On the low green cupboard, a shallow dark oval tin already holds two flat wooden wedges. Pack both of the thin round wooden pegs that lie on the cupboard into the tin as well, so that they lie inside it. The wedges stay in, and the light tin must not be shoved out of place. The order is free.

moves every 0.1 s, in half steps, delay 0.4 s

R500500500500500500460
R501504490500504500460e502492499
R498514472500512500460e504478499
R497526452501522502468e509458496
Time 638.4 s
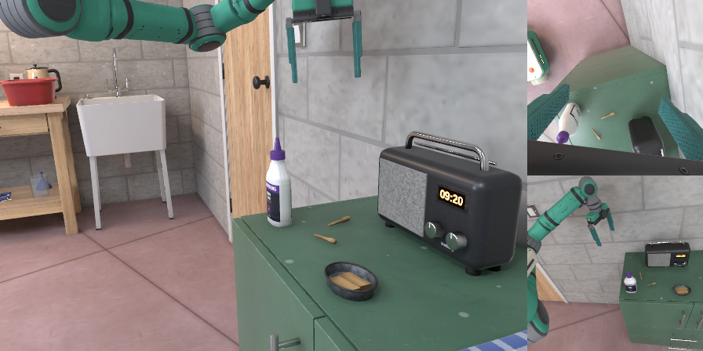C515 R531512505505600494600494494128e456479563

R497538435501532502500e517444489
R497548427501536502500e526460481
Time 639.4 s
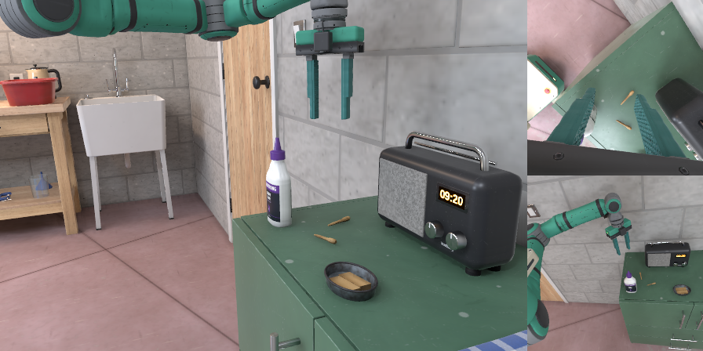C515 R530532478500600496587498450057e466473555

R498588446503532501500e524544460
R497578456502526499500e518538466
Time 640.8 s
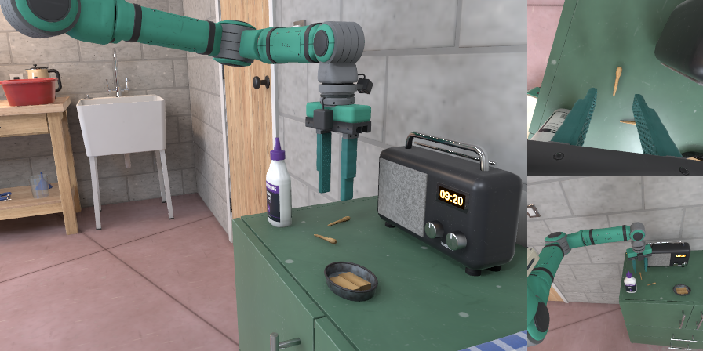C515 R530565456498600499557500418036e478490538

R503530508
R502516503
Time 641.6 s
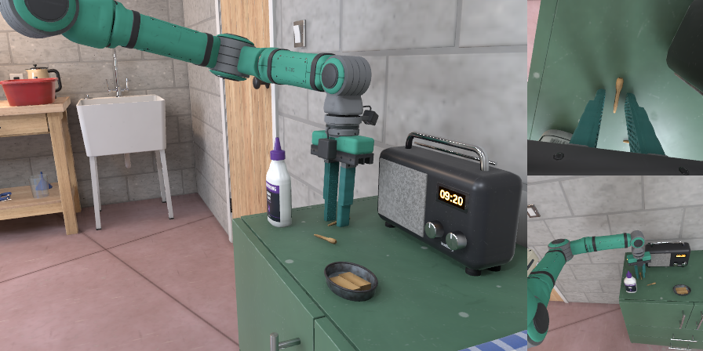C515 R530579457494600496553500415029e477498536

R500500500
hold
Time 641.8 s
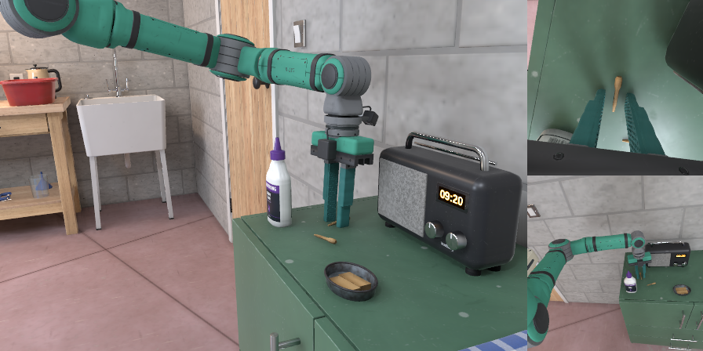C515 R530579456494600496553500415029e477498536

hold
hold
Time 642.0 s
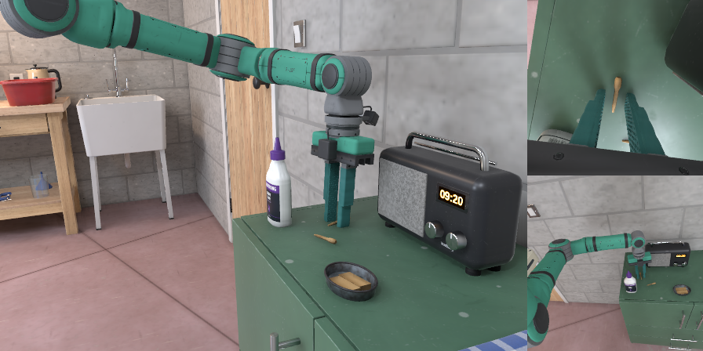C515 R531579456494600496553500415029e477498536

R497500499
hold
R500498500
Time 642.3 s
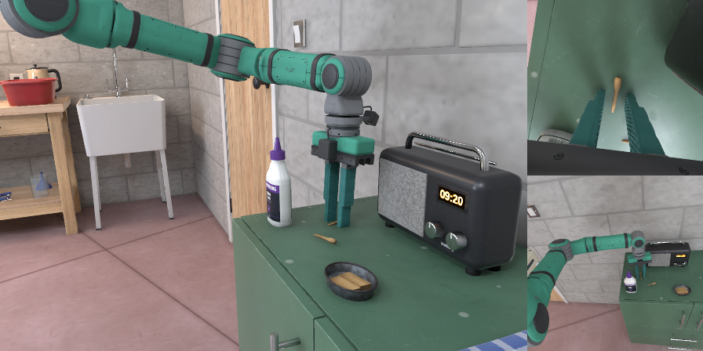C515 R531579456494600496553500415029e477498536

hold
hold
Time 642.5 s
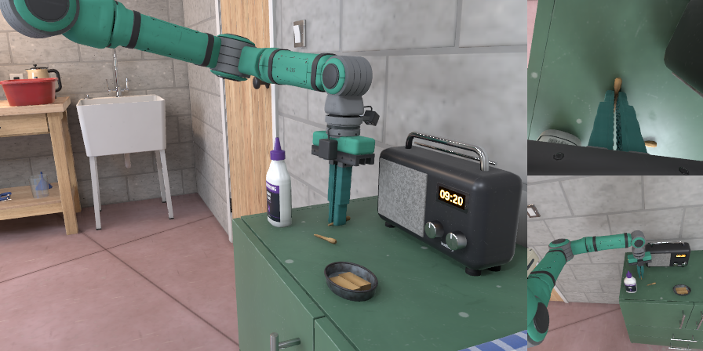C515 R531579456494600496553500415005e477498536

R500500500500502500500
R500496500500506500500
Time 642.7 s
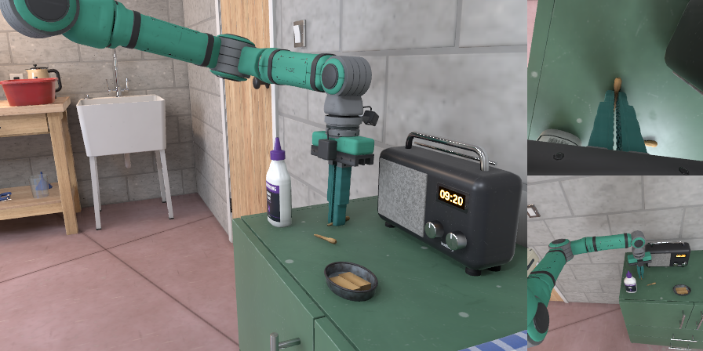C515 R531579456494600496553500415005e477498536

R499492498502514499500
R497488495502524499500
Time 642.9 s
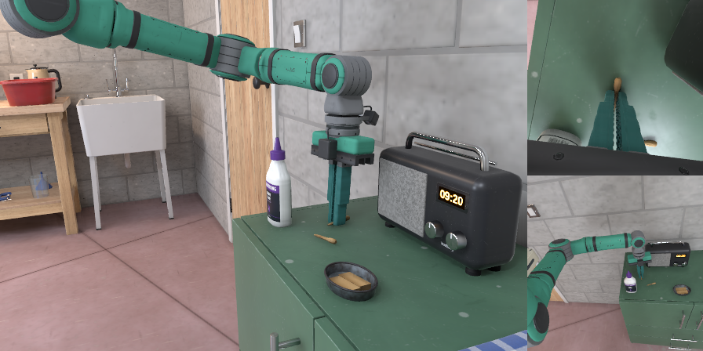C515 R531579456494600496553500415005e477498536

R496484491500532500500
R494482484500536500500e513478491
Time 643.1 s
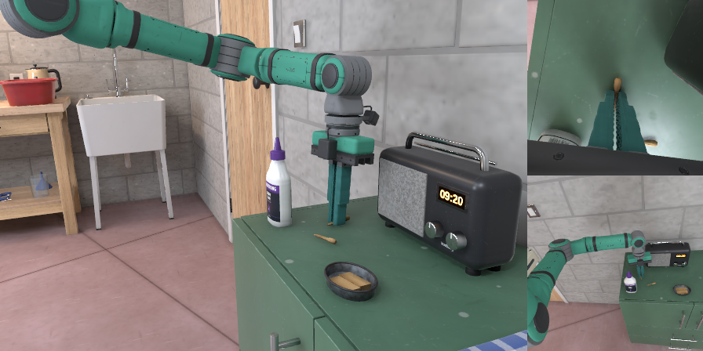C515 R531579456494600496552500415005e477498536

R494482477500536500500e514476486
R494484473499536503500
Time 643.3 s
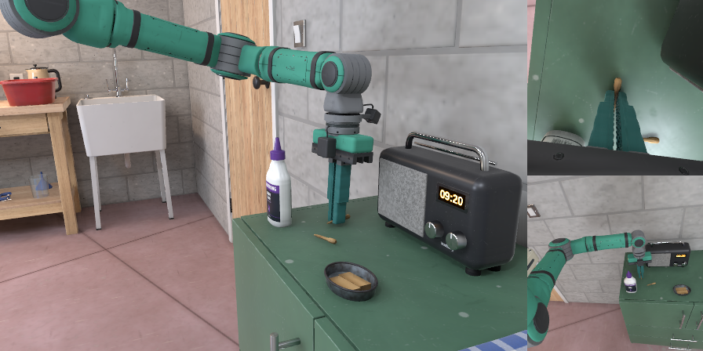C515 R530577456494600498544500410005e478497536

R493488468499536503500
R494488466499536503500
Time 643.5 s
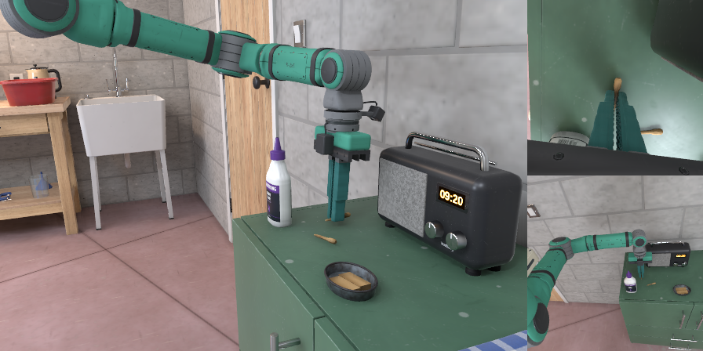C515 R530576455494600498535500406005e478496535

R496486464499536503500
R498488461499536503500e523484463
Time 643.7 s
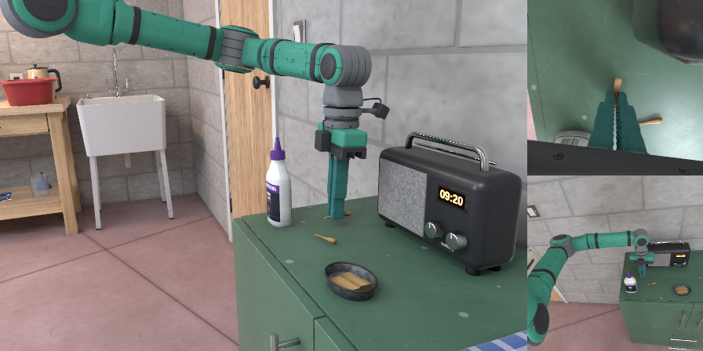C515 R529574452493600499518500402005e481493532

R498490458501534504500
R499492455501534504500
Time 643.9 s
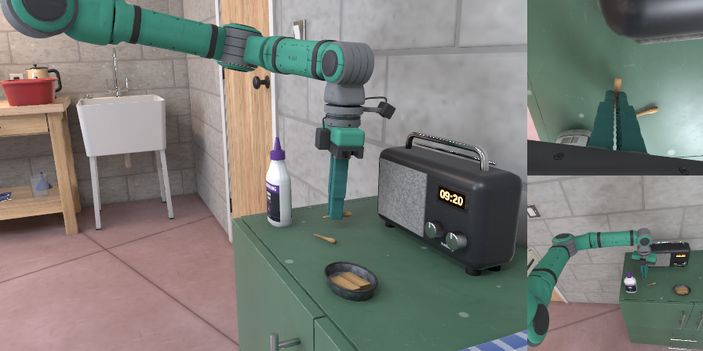C515 R528572448492600500504500400005e483492529

R501492451501536504500
R504492452502536503500
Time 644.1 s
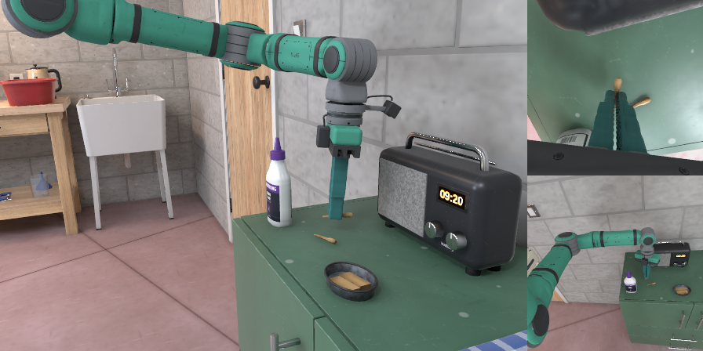C515 R528571445491600501493500400005e484491528

R504492452502536503500
R506494451502534503500e522486442
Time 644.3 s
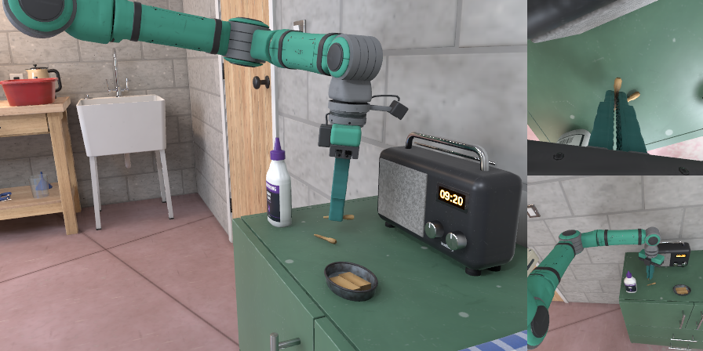C515 R528570440490599502480500402005e487490523

R507494450502534503500e520484439
R506492448502536503500e518488437
